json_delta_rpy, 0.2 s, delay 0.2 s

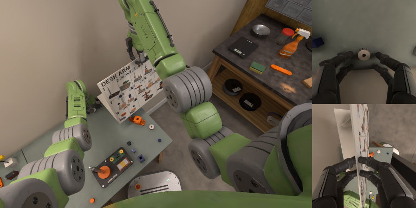R 582 -40 385, 0 1 -100, -85 -53 0, 0, tips 19 -19 143, 18 -7 140, -18 -6 140, -18 -18 143. L 615 298 18, 13 6 -99, -40 92 0, 51, tips 18 34 146, 18 -33 146, -18 -33 147, -18 33 147. Base. Camera 100 -12 862, 48 -9 -87, -19 -98 0

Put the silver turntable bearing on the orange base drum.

{"left": {"grip": 0.31, "thumb": {"thumb_x": 0.0, "thumb_y": -8.2, "thumb_z": 0.0}, "index": {"index_x": 0.0, "index_y": 8.5, "index_z": -0.7}, "middle": {"middle_x": 0.0, "middle_y": 8.4, "middle_z": 0.0}, "ring": {"ring_x": 0.0, "ring_y": -8.9, "ring_z": 0.0}}}
